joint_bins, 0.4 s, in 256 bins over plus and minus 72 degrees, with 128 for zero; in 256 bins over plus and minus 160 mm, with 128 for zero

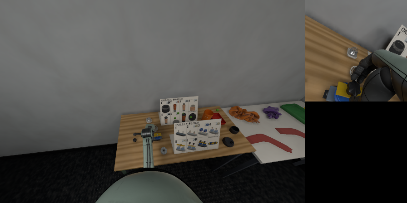R joints 0 1 102 -9 -67 15, 591 -7 110, 0 0 -100, 97 -23 0, 37, tips 13 28 147, 31 81 149, 9 86 150, -13 52 68. Torso joints 841. Base. Head -5 43. Camera 112 -6 976, 72 -6 -69, -8 -100 0

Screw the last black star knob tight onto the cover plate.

128 128 128 128 128 128 113 132 125 129 128 132 129 128 129 128 128 126 135 128 128 128 128 128 128
